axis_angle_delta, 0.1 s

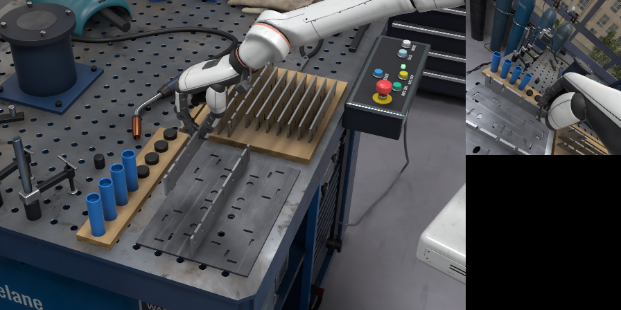R 672 296 149, 4 5 -100, 95 31 6, 0, tips 21 56 176, 33 77 178, 10 76 178, -14 61 79, -31 59 72. Base. Camera -189 1246 1129, 49 -60 -63, -78 -63 0

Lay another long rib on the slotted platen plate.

position: -2.2 3.6 -2.3; rotation: 0.80 0.50 0.33 0.7; thumb: 0.3 2.8 -1.1; index: -0.3 -1.4 -0.6; middle: -0.2 -1.4 -0.8; ring: 0.0 0.0 0.0; little: 0.1 0.0 0.0
base: 0.0 0.0 0.0
